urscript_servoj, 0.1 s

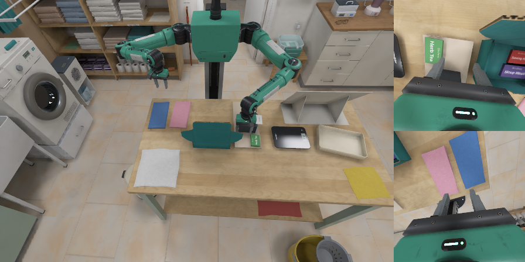R joints 84 66 -68 119 96 -106 62, 484 -332 1142, 0 0 -100, -14 -99 0, 50. L joints 85 33 -91 80 80 -79 45, 718 190 993, 15 -1 -99, -5 -100 0, 71. Torso joints 703. Base. Camera 1433 0 1988, -58 -8 -81, -7 100 -5
servoj([1.4624, 1.1435, -1.1831, 2.0772, 1.6698, -1.8445, 1.0812]) # right
rq_move(139) # right
servoj([1.4870, 0.5711, -1.5968, 1.3929, 1.4012, -1.3775, 0.7926]) # left
rq_move(91) # left
set_torso([0.703])
set_base([0.000, 0.000, 0.0000])

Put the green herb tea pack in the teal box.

servoj([1.4615, 1.1439, -1.1838, 2.0777, 1.6686, -1.8438, 1.0811]) # right
servoj([1.4612, 0.6335, -1.5881, 1.3786, 1.4047, -1.3648, 0.7069]) # left
rq_move(68) # left
